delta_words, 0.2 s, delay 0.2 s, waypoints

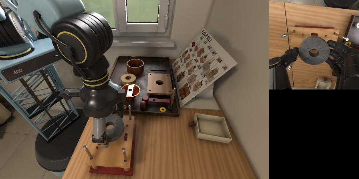R -95 363 240, 0 100 0, 7 0 100, 89, tips 0 -57 176, 30 46 178, 0 56 178, -30 48 178. Camera 1364, -2 66 75, 100 3 0

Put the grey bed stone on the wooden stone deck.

R right 2 down 24 away 1 close 14t500531495i500483497m500483499r500482498
